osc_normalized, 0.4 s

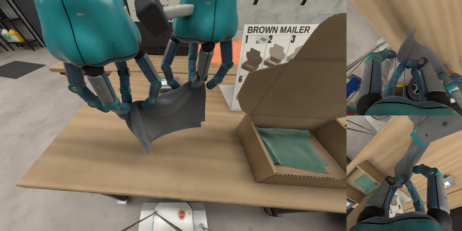R 344 -39 1027, 0 0 -100, 100 8 0, 0, tips 0 -4 123, 32 0 124, 0 10 123, -31 0 123. L 290 75 1025, 0 0 -100, 100 9 0, 0, tips 0 7 121, 31 0 123, 0 -5 120, -31 0 123. Base. Head 0 48. Camera 154 0 1148, 67 0 -74, 0 -100 0

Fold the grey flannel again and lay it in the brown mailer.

[0.001, -0.004, 0.002, 0.000, 0.000, 0.000, 1.00, 0.000, 0.000, 0.000, 0.000, 0.000, 0.000, 0.000, 0.000, 0.000, 0.000, 0.000, 0.000, 0.000, 0.000, 0.000, 0.000, 0.000, 0.000, 0.99, 0.000, 0.000, 0.000, 0.000, 0.000, 0.000, 0.000, 0.000, 0.000, 0.000, 0.000, 0.000, -0.016, 0.068, -0.371, 0.000, 0.000]
